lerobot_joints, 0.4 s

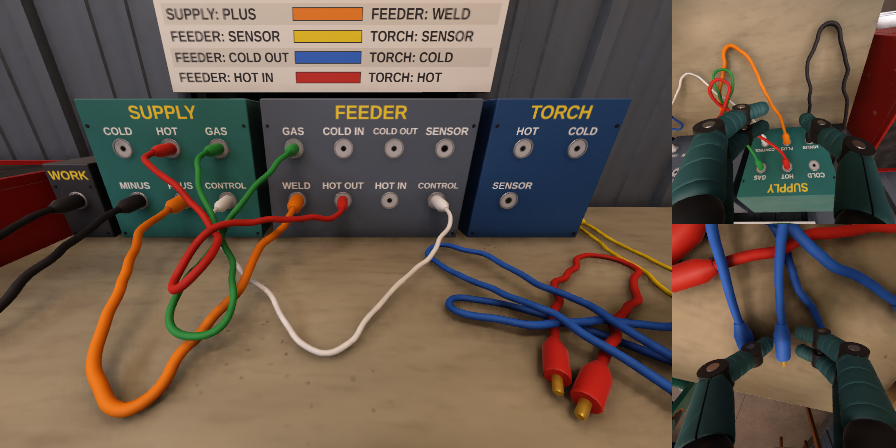R joints 109 91 -123 139 73 -57 136, 308 -313 23, 8 -5 -100, 42 -90 7, 23, tips 0 -21 145, 12 20 146, -12 20 146. L joints 126 99 -98 127 107 -80 -48, 380 299 243, 21 -4 -98, 18 98 0, 33, tips 0 26 145, 12 -25 146, -12 -24 146. Torso joints 473. Base. Head 0 23. Camera 200 0 211, 92 0 -39, 0 -100 0
{"right_j1.pos": 108.7, "right_j2.pos": 90.5, "right_j3.pos": -123.3, "right_j4.pos": 138.9, "right_j5.pos": 72.5, "right_j6.pos": -56.9, "right_j7.pos": 136.1, "right_grip.pos": 19, "right_thumb_x.pos": 0.0, "right_thumb_y.pos": -20.6, "right_thumb_z.pos": 144.5, "right_index_x.pos": 11.5, "right_index_y.pos": 19.6, "right_index_z.pos": 146.1, "right_middle_x.pos": -11.5, "right_middle_y.pos": 20.3, "right_middle_z.pos": 146.2, "left_j1.pos": 126.1, "left_j2.pos": 99.1, "left_j3.pos": -97.7, "left_j4.pos": 127.4, "left_j5.pos": 106.7, "left_j6.pos": -79.6, "left_j7.pos": -48.5, "left_grip.pos": 26, "left_thumb_x.pos": 0.0, "left_thumb_y.pos": 25.6, "left_thumb_z.pos": 145.1, "left_index_x.pos": 11.5, "left_index_y.pos": -24.7, "left_index_z.pos": 146.4, "left_middle_x.pos": -11.5, "left_middle_y.pos": -24.4, "left_middle_z.pos": 146.4, "t1.pos": 473.2, "forward.pos": 0.0, "left.pos": 0.0, "turn_left.pos": 0.0, "pan.pos": 0.1, "tilt.pos": 22.8}

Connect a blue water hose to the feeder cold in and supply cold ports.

{"right_j1.pos": 108.9, "right_j2.pos": 90.4, "right_j3.pos": -123.6, "right_j4.pos": 138.9, "right_j5.pos": 71.9, "right_j6.pos": -56.6, "right_j7.pos": 136.4, "right_grip.pos": 15, "right_thumb_x.pos": 0.0, "right_thumb_y.pos": -18.0, "right_thumb_z.pos": 145.8, "right_index_x.pos": 11.5, "right_index_y.pos": 16.7, "right_index_z.pos": 146.4, "right_middle_x.pos": -11.5, "right_middle_y.pos": 17.1, "right_middle_z.pos": 146.5, "left_j1.pos": 126.5, "left_j2.pos": 99.3, "left_j3.pos": -97.4, "left_j4.pos": 127.5, "left_j5.pos": 106.9, "left_j6.pos": -79.9, "left_j7.pos": -48.4, "left_grip.pos": 27, "left_thumb_x.pos": 0.0, "left_thumb_y.pos": 25.3, "left_thumb_z.pos": 145.2, "left_index_x.pos": 11.5, "left_index_y.pos": -25.2, "left_index_z.pos": 146.5, "left_middle_x.pos": -11.5, "left_middle_y.pos": -24.4, "left_middle_z.pos": 146.3, "t1.pos": 471.3, "forward.pos": 0.0, "left.pos": 0.0, "turn_left.pos": 0.0, "pan.pos": 0.1, "tilt.pos": 22.8}
